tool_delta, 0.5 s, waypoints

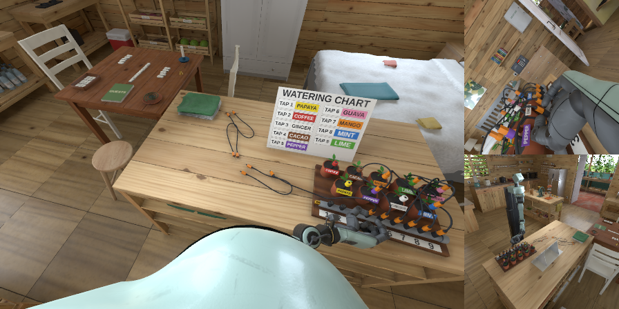R 497 657 230, 72 7 69, 68 9 -72, 11, tips 22 35 129, 23 78 131, 8 52 89, -13 48 79. Base. Camera 1575, 0 79 61, 100 0 0

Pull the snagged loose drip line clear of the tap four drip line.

R569383494521484480501t500500500i500500500m500500500r500500500
